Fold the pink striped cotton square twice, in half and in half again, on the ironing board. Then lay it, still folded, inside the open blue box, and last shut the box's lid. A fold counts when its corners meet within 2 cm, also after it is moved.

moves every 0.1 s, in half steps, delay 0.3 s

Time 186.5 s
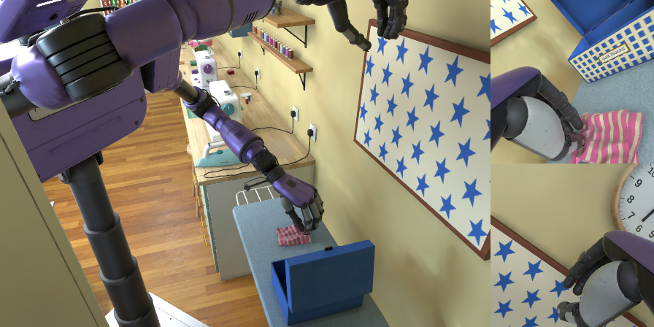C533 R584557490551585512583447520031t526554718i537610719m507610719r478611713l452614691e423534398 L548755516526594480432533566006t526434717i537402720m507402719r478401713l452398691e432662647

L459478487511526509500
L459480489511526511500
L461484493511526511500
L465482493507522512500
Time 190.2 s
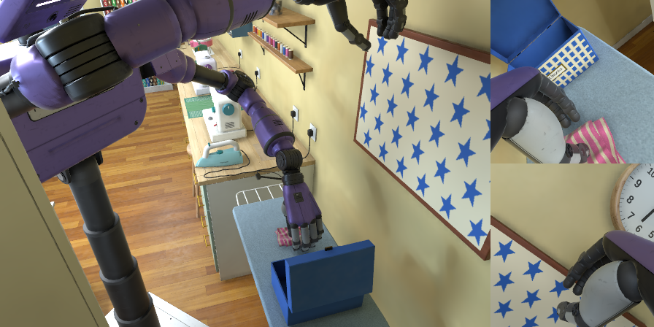C533 R583557490551585512583447520031t526554718i537610719m507610719r478611713l452614691e423534398 L535759502502600502480499598050t526457717i537381719m507380719r478379713l452375691e479638636

L497506508t500495500i500505500m500505500r500505500l500505500
L497508510t500494500i500507500m500505500r500505500l500505500
L497506512i500506500m500505500r500505500l500505500
L495508514t500495500i500507500m500505500r500505500l500505500
L495508512t500494500i500507500m500505500r500505500l500505500
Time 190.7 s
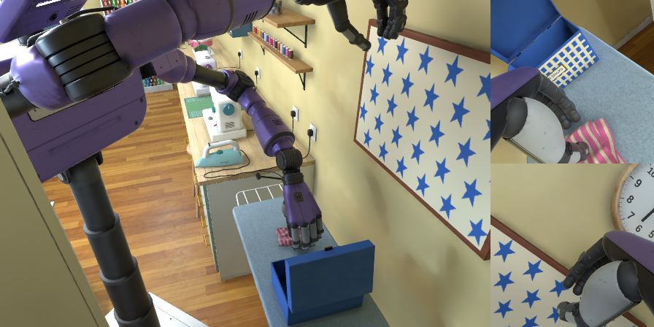C533 R583557490551585512583447520031t526554718i537610719m507610719r478611713l452614691e423534398 L535759502502600501480499598042t526453718i537384720m507385719r478384713l452380691e479638636

L495508512t500494500i500508500m500505500r500505500l500505500
L497508512t500494500i500509499m500505500r500505500l500505500
L497508512t500494500i500509499m500505500r500505500l500505500
L497508512t500494500i500508499m500505500r500505500l500505500
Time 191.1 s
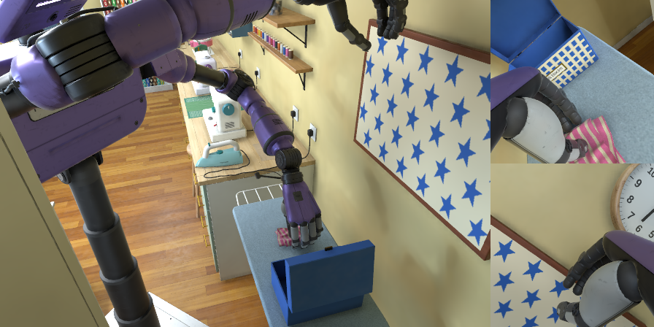C533 R583557490551585512583447520031t526554718i537610719m507610719r478611713l452614691e423534398 L534759503502600501480499598029t526446718i537390720m507392719r478391713l452387691e479637637

L497506512t500494500i500506500m500506500r500505500l500505500
L497506510t500494500i500506500m500506500r500505500l500505500
L497506510t500494500i500506500m500506500r500505500l500505500
L495508510t500493499i500507499m500506499r500505500l500505500
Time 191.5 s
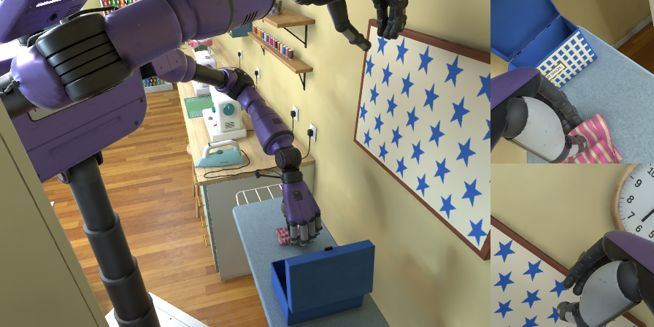C533 R583557490551585512583447520031t526554718i537610719m507610719r478611713l452614691e423535398 L534759505502600502480498598011t527438718i537401720m507399720r478398713l452394691e478636638

L495508512t500493499i500508499m500506499r500505500l500505500
L497508512t500498499i500507499m500505500r500505500l500505500
L497508512i500503499m500505500r500505500l500505500
L495508512t500498500i499505499m500501500r500506500l500506500
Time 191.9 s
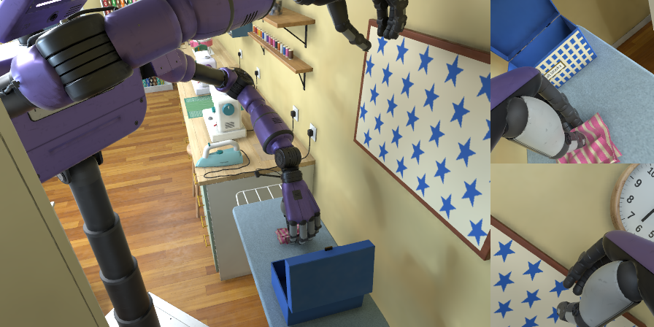C533 R583557490551585512583447520031t526554718i537610719m507610719r478611713l452614691e423535398 L534759506502600502480498598002t526433718i537405720m507406719r478404713l452400691e478635639

L495506512t501485496i499509497m500502498
L495508512t503473491i498516494m500505496
Lt504463485i498522491m500510495
hold
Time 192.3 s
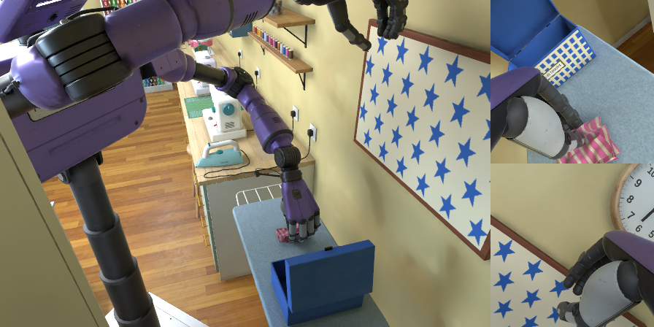C533 R583557490551585512583447520031t526554718i537610719m507610719r478611713l452614691e423535398 L534759507502600502480499598000t526432718i537407721m507409720r478411713l451407691e478634639

hold
Li498523491
hold
L495498508
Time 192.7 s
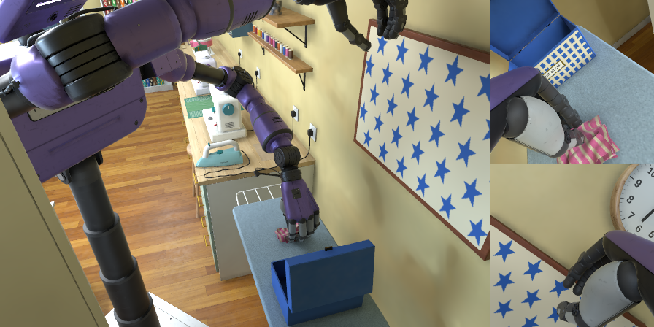C533 R583557490551585512583447520031t526554718i537610719m507610719r478611713l452614691e423534398 L534759508502600502480499598000t526430717i537407721m506411718r478412713l452409691e478634640

L495486510
L497470510502498500500
L499458510500496502500
L499460510500496504500
L497468510500496504500
